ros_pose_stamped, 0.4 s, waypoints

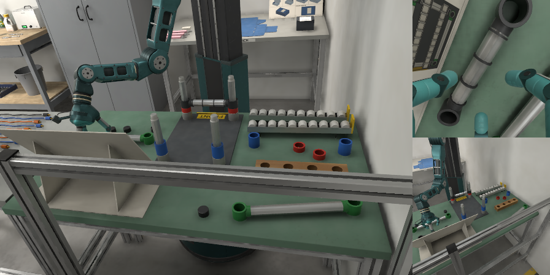R 531 -12 74, 0 0 -100, -86 -51 0, 66, tips 0 -41 152, 36 21 152, -36 21 153. Base. Camera 827 1009 664, -52 -66 -54, -73 67 -11
pose: {position: {x: 0.5315, y: -0.0119, z: 0.0737}, orientation: {x: -0.869, y: 0.494, z: 0.000, w: 0.001}}
gripper: {position: 0.0662}
thumb: {thumb_x: 0.0000, thumb_y: -0.0413, thumb_z: 0.1522}
index: {index_x: 0.0360, index_y: 0.0208, index_z: 0.1524}
middle: {middle_x: -0.0358, middle_y: 0.0207, middle_z: 0.1525}
base: {forward: 0.0000, left: 0.0000, turn_left: 0.000}

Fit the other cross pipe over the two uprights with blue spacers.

pose: {position: {x: 0.5318, y: -0.0148, z: 0.0278}, orientation: {x: -0.868, y: 0.496, z: -0.001, w: 0.001}}
gripper: {position: 0.0659}
thumb: {thumb_x: 0.0000, thumb_y: -0.0411, thumb_z: 0.1521}
index: {index_x: 0.0356, index_y: 0.0211, index_z: 0.1523}
middle: {middle_x: -0.0356, middle_y: 0.0208, middle_z: 0.1526}
